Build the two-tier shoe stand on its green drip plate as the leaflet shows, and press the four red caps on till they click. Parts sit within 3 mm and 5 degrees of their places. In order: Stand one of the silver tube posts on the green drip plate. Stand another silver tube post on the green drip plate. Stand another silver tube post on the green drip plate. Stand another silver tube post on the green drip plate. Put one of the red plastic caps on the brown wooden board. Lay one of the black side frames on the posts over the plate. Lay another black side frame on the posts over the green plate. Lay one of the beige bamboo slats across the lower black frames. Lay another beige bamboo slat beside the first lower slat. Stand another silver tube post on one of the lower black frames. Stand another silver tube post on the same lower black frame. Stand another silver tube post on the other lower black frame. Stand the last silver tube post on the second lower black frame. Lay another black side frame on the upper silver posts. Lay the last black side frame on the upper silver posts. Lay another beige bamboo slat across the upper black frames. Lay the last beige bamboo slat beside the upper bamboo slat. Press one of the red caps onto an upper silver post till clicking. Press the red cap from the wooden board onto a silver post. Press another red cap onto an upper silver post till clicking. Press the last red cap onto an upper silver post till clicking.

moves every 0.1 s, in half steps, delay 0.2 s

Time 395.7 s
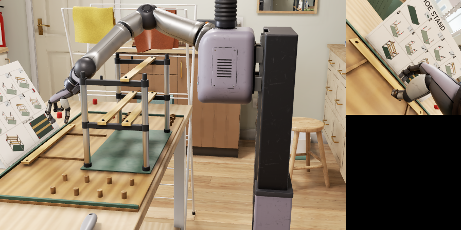C516 R403616633501600500401500516032t512517605i520561606m506562605r492534555e478533668

R487536504
R497516500
hold
hold
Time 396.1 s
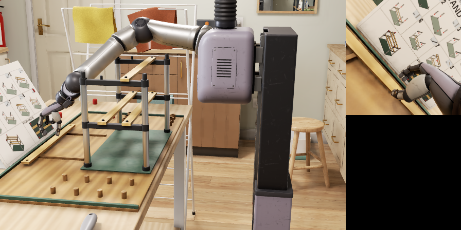C516 R395627637500600500401500516032t512517605i520561606m506562605r492534555e474543664

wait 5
R501496499
hold
hold
hold
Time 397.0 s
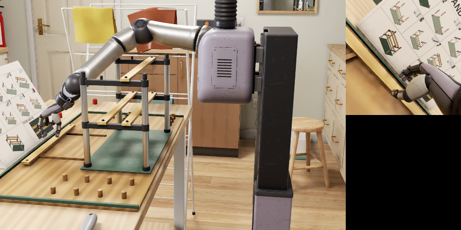C516 R395628637500600500401500516032t512517605i520561606m506562605r492534555e474543664

R503510497
R503522497
R504530496501498499500
R503530497
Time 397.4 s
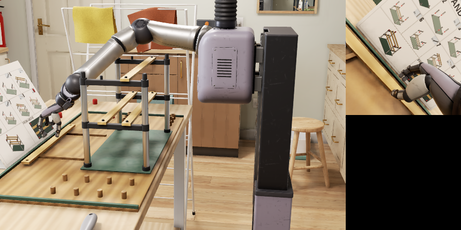C516 R395629637500600500401500516032t512517605i520561606m506562605r492534555e474544664

R503520497
R501510499500500500500
hold
hold
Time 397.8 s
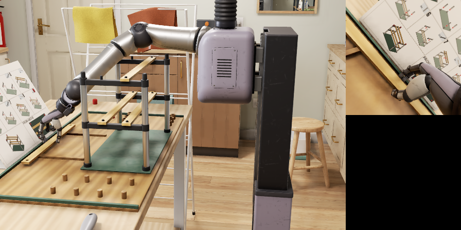C516 R395633637500600501401500516032t512517605i520561606m506562605r492534555e473546663

hold
Rt500506500i500494500m500495500
hold
Rt500506500i500494500m500495500
Rt500501500i500498500m500495500
R503486497t500504499i499497499m500499500e502498509
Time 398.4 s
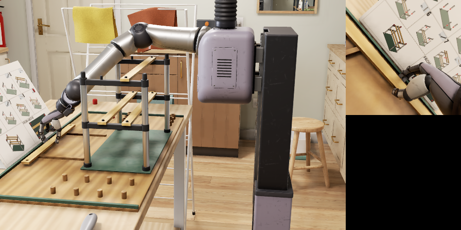C516 R395633637500600500401500516024t513521605i520558606m506558605r492534555e473547663

R503464497t501509497i499495498m500498498r500500499
R501442499t501514496i499494498m499496498r500500497
R501426499t501512497
R501420499r500500498
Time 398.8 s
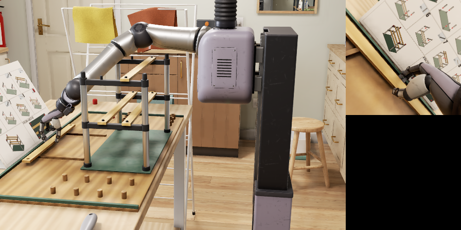C516 R395630637500600500401500516022t512522605i520556605m506557605r492534555e474544664

R503416497r500500498
R506414497r500500498
R513408496e523448519
R529402493r500500498e530444527
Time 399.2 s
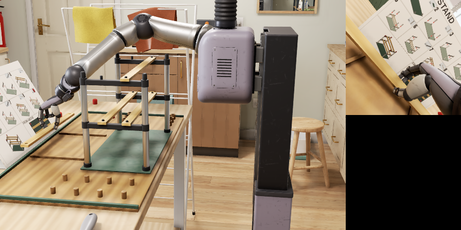C516 R395619637500600500401500516022t512522604i520556605m505557605r492534552e476538666

R549394491
R564388487
R577386487r500501498
R583386484
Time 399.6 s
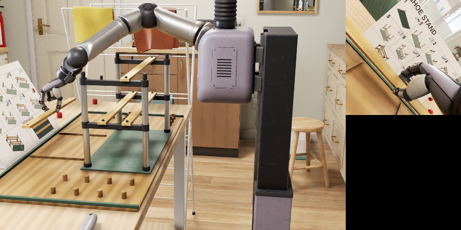C516 R399603636500600500401500516022t512522604i520556605m505557605r492534550e481528670

R584386486e568434533
R584386486e569444532
R584388486r500501499e569450529
R586390484e571452525
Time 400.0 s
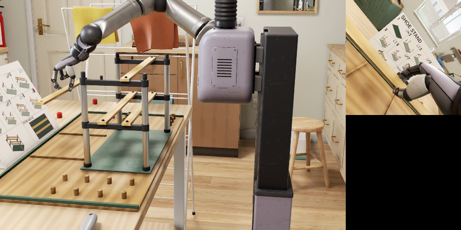C516 R412585634500600500401500516022t512522604i520556605m505557605r492535548e491515675

R590394483e571456522
R600406479e573462523
R613428478e574470525
R623454477e574478525
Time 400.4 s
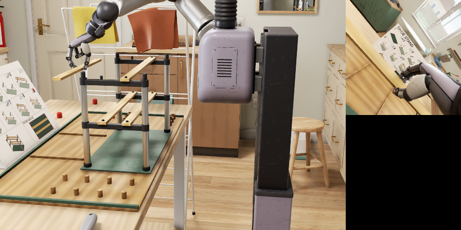C516 R426566632500600500401500516022t512522604i520556605m505557605r492536547e503507680

R628478478500500497500e568488527
R613502481e545504529
R581522485e520514528
R546528491e502514517
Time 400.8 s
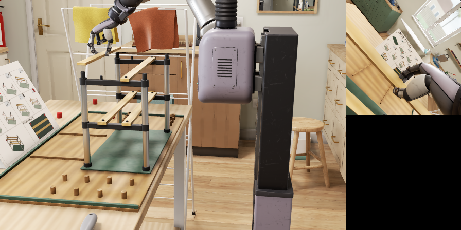C516 R446557628500600500401500516022t512522604i520556605m505557605r492536547e516503684

hold
R504508496
hold
hold
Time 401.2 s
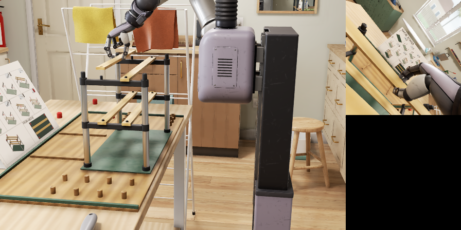C516 R456560627500600500401500516022t512522604i520556605m505557605r492536547e518505688

hold
hold
hold
hold
R500500497
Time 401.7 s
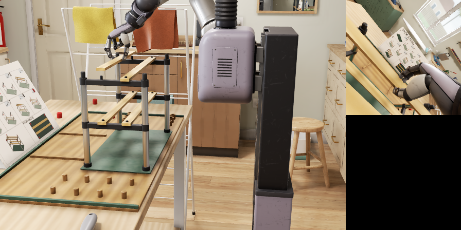C516 R457560627501600500401501516022t512522604i520556605m505557605r492536547e518505688

R499500496
hold
R499500496
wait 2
R500506497503500503500
R500512497506502503500
R500514497
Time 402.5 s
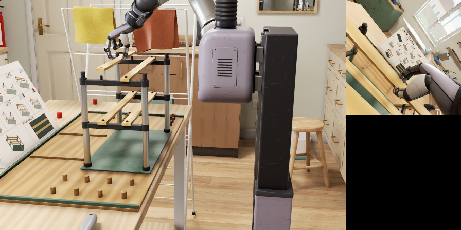C516 R456561627501600500401501516022t512522604i520556605m505557605r492536547e518504687

R500512497
R500514497
R501514499
R501512499
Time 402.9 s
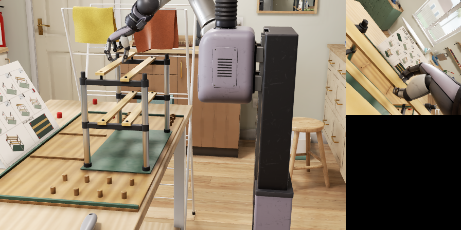C516 R456563627500600503401499516022t512522604i520556605m505557605r492536547e517504686

hold
Rt500511498m500495498r500501500
hold
hold
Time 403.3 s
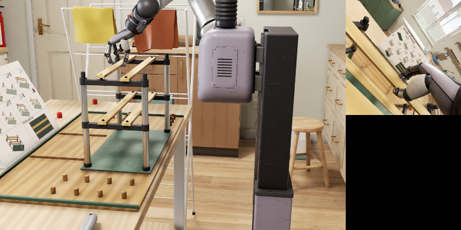C516 R456565627500600503401499516022t512522604i520556605m505557605r492536547e517504686

hold
hold
R500502497
R500506497
R500510497
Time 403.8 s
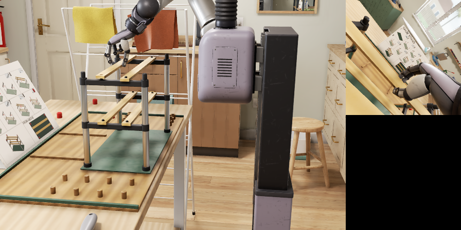C516 R456565627500600503401499517022t512522605i520556605m505557605r492537547e517504686

hold
R500504497
hold
hold
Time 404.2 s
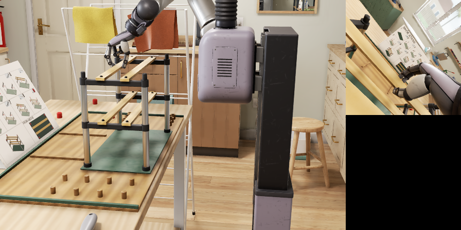C516 R456566627500600503401499517022t512522605i520556605m505557605r492537547e516504686

hold
Rt500506498i500497499m500498499
Rt501500500i500499500m500499500
R500496497t500498500i500502500m500501500
R500492497t500497500i500503500m500503500
R500474497t500497500i500504500m500504500
R501454499t500495500i500504500m500505500r500499502
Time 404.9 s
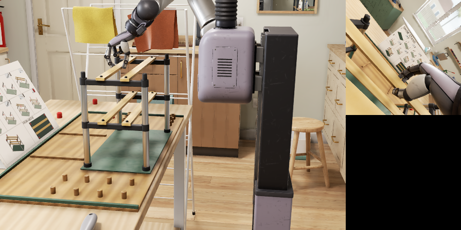C516 R456566627500600503401499516024t512521605i520557605m505557605r492537547e516504686

R500442497t500497500m500502500r500499504
R501444499r500499504e515496502
R500462497r500499505e507500502
Rt501500500r500499504
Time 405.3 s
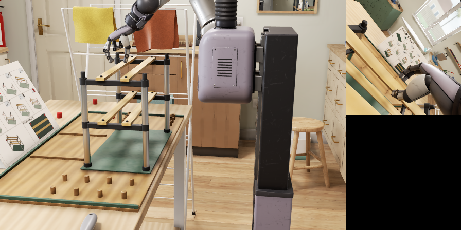C516 R456559627499600503401499516033t512516605i520562605m505562605r492536550e519503686

Rr500499504
R500498497
hold
hold
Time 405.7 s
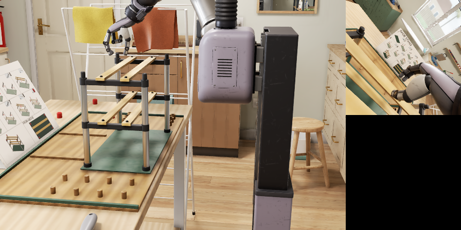C516 R456556627500600503401499516033t513516605i520562605m505562605r492534555e519503686

B500497500
B500490500
B500479500
B500468500
B500457500
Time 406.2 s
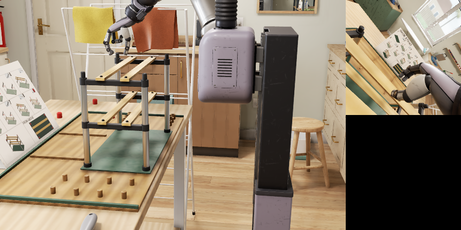C516 R457555628500600503401499516033t513516605i520562605m505562605r492534556e519503688

B500448500
B500441500
B500436500
B500431500
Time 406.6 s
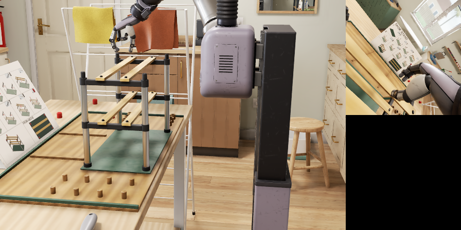C516 R460556647500600503401499516033t513516605i520562605m505562605r492534556e522503704

B500429500
B501429500
B501431500
B500434500
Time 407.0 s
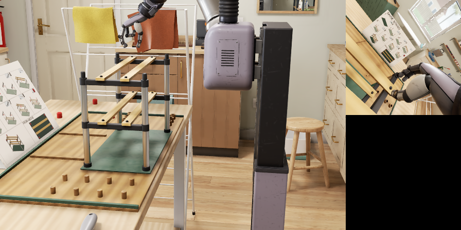C516 R464556675500600503401499516033t513516605i520562605m505562605r492534556e526503731

B500440500
B500447500
B500456500
B500466500
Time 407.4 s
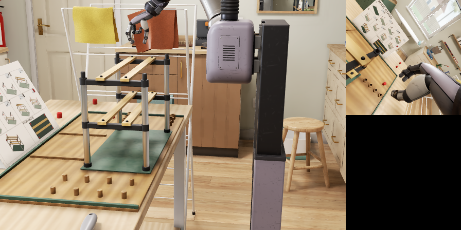C516 R468556701500600502401499516033t513516605i520562605m505562605r492534556e530503758

B500477500
B500489500
hold
hold
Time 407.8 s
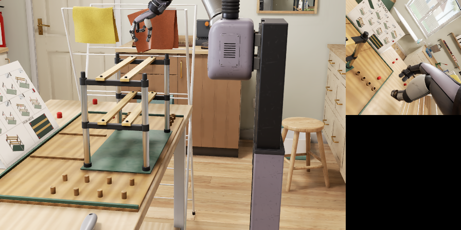C516 R470556714500600502401499516033t513516605i520562605m505562605r492534556e533503772

hold
hold
hold
hold
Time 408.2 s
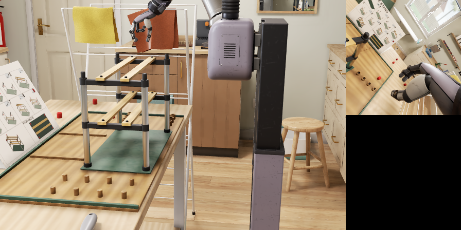C516 R470556713500600503401499516033t513516605i520562605m505562605r492534556e533503773

hold
R484518515500502500500
R466538537
R445560564500504500500
